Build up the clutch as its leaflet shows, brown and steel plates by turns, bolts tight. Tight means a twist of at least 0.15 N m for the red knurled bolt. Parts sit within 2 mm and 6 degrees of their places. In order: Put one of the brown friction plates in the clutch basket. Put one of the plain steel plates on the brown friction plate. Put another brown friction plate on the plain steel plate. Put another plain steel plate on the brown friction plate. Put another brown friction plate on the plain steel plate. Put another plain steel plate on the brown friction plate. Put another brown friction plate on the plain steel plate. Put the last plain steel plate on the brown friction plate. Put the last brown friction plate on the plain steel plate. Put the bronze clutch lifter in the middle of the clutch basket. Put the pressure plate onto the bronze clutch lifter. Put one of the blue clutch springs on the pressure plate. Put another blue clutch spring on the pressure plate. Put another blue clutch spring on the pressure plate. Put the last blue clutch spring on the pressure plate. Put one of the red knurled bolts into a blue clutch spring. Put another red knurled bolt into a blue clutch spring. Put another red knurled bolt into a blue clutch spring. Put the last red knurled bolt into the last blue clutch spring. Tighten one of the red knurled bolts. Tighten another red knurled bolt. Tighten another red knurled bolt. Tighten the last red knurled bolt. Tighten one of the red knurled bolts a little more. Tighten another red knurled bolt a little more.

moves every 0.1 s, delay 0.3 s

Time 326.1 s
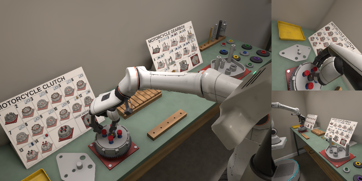C538 R469685421501600501400501508029t521542677i533591678m509591678r486557594l470555585e577591358

R498499503499481500500
R499499503499482500500
R499499502499484500500
R500499501499486500500
R500499501499490500500
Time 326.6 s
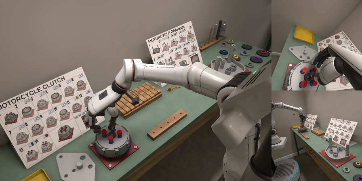C538 R468685423500600501405501469029t521542677i533591678m509591678r486557594l470555585e567594368

R501499501499494499500
R501499500
R501502499
R501510499500500500500
R501514500
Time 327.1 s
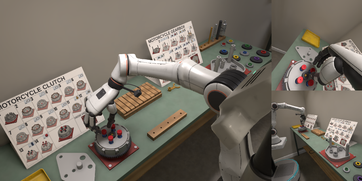C538 R467685424500600500413500451029t521542677i533591678m509591678r486557594l470555585e563596373

R501511500
R501504500
hold
hold
hold
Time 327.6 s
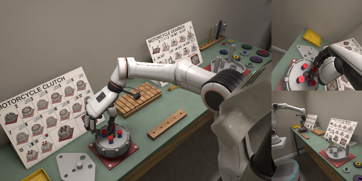C538 R467690424501600499413501451029t521542677i533591678m509591678r486557594l470555585e562597374

R502499499
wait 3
Rt500502500m500498500
Rt500505500i500497500m500495500
Rm500495500
Rt500504500i500497500m500495500
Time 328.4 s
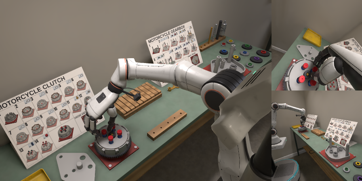C538 R467690424501600500413501451028t521542677i533591678m509591678r486557594l470555585e562597374

Rt500501500i500497500m500495500
Rt500499500i500497501m500495500
Ri500496501m500499500
Ri500495500
R501499500500501500500i500493500
